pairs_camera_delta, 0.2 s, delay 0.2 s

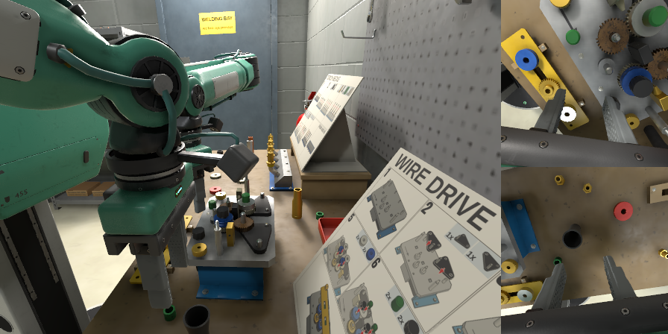R -91 123 294, 4 93 36, -7 36 -93, 48. L -121 70 528, 3 94 35, 71 23 -67, 48. Base. Camera 379, -4 -93 -36

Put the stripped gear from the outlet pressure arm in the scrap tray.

R: position x=+0 y=+0 z=+0 | L: position x=+88 y=-13 z=-30 rotation rx=+1.7 ry=+40.2 rz=+15.0 | base forward=+0 left=+0 turn_left=+0.0
